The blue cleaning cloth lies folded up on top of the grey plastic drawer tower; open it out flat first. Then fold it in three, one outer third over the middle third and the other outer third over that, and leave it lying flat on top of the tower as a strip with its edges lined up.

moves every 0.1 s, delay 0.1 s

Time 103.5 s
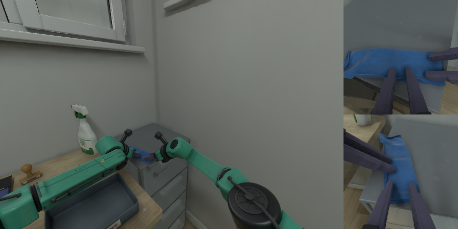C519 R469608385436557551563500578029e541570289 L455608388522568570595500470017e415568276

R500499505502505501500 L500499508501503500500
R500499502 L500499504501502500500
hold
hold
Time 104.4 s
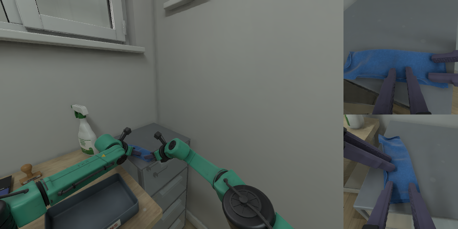C519 R468608387438556555566499575029e539571289 L453608392523567571595500469017e417568277

L489499506502494500500
L488499507502494500500
L488499507502494500500
L488499507502494500500
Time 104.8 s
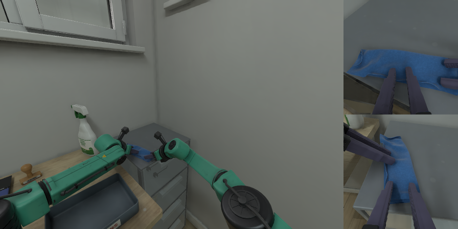C519 R468608387438556555566500575029e539571289 L448608395517565574597500477017e418569278

L489498507502494500500
L490498507502494500500
L490499506502494500500
L490500505502494500500
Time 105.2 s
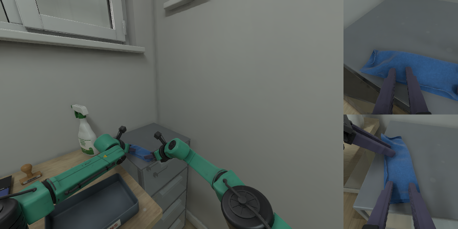C519 R468608387438556555566499575029e539571289 L443608399511563577599501485017e420570279

L490499505502494500500
L490498506502494500500
L490498506502494500500
L490499505502493500500
